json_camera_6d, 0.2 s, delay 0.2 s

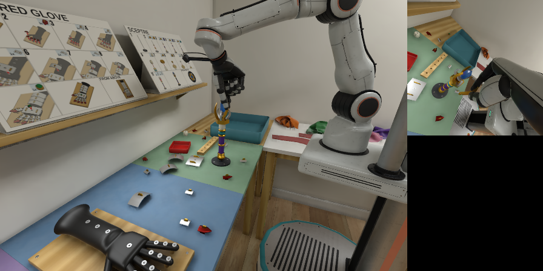R 102 -133 821, 15 94 31, 48 -34 81, 0, tips 21 53 176, 23 76 178, 9 63 89, -14 60 80, -31 60 72. Base. Camera 1281, 0 -93 -37
{"arm": {"position": [0.102, -0.133, 0.821], "rotation": [-0.864, -0.025, 0.502, 0.479, -0.344, 0.807], "gripper": 0.000, "thumb": [0.021, 0.053, 0.176], "index": [0.023, 0.076, 0.178], "middle": [0.009, 0.063, 0.089], "ring": [-0.014, 0.060, 0.080], "little": [-0.031, 0.060, 0.072]}, "base": [0.000, 0.000, 0.000]}

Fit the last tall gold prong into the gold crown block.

{"arm": {"position": [0.120, -0.138, 0.849], "rotation": [-0.618, -0.089, 0.781, 0.764, -0.303, 0.570], "gripper": 0.000, "thumb": [0.024, 0.077, 0.168], "index": [0.027, 0.053, 0.168], "middle": [0.009, 0.063, 0.089], "ring": [-0.014, 0.061, 0.080], "little": [-0.030, 0.059, 0.073]}, "base": [0.000, 0.000, 0.000]}
